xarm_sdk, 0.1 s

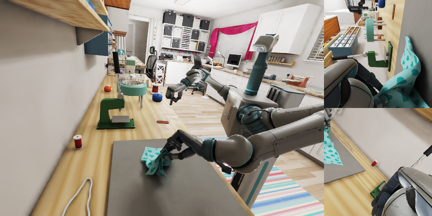R 468 55 146, 21 22 -95, 68 67 30, 0, tips 21 44 80, 18 49 119, 6 36 87, -8 31 78, -20 32 71. L 426 453 110, 78 20 -59, -41 88 -25, 0, tips 16 -42 123, 24 -59 122, 6 -55 125, -8 -29 64, -17 -31 56. Camera 402 848 431, 13 -92 -37, -98 -19 11
right.set_servo_cartesian([468.2, 55.2, 145.9, 162.6, -0.6, 134.6])
right.set_gripper_position(0)
right.move_thumb(21.5, 44.4, 80.2)
right.move_index(17.9, 49.4, 119.2)
right.move_middle(6.4, 36.3, 86.5)
right.move_ring(-8.5, 31.1, 77.9)
right.move_little(-19.5, 32.1, 71.0)
left.set_servo_cartesian([426.1, 452.8, 109.7, -157.3, 49.9, -137.1])
left.set_gripper_position(1)
left.move_thumb(16.3, -42.1, 122.7)
left.move_index(23.8, -59.4, 122.2)
left.move_middle(5.9, -54.9, 124.7)
left.move_ring(-7.9, -28.9, 64.0)
left.move_little(-16.9, -31.2, 56.1)

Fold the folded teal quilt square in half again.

right.set_servo_cartesian([468.1, 55.5, 145.7, 162.6, -0.5, 134.6])
right.move_thumb(21.1, 44.6, 80.0)
right.move_index(17.5, 48.8, 119.2)
right.move_middle(6.6, 36.2, 86.5)
right.move_ring(-8.3, 30.9, 78.5)
right.move_little(-18.7, 32.6, 71.4)
left.set_servo_cartesian([426.8, 442.6, 113.1, -160.8, 57.4, -144.0])
left.set_gripper_position(2)
left.move_thumb(17.3, -63.0, 112.9)
left.move_index(22.8, -53.3, 120.6)
left.move_middle(5.1, -40.7, 117.6)
left.move_ring(-8.2, -28.7, 63.1)
left.move_little(-16.2, -31.0, 57.3)
